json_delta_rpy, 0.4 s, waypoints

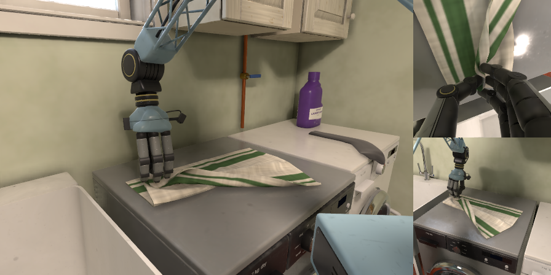R 478 535 49, -18 -10 -98, -87 -45 21, 3, tips 0 -11 175, 30 3 176, 0 15 180, -30 0 176. Camera -134 364 326, 96 5 -28, 5 -100 0

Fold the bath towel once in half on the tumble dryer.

{"arm": {"position": {"x": 0.1, "y": 0.0, "z": -0.1}, "grip": 0.25, "thumb": {"thumb_x": 0.0, "thumb_y": -22.1, "thumb_z": 0.5}, "index": {"index_x": 0.0, "index_y": 19.3, "index_z": 1.2}, "middle": {"middle_x": 0.0, "middle_y": 15.6, "middle_z": -1.6}, "ring": {"ring_x": 0.0, "ring_y": 24.2, "ring_z": 1.9}}}
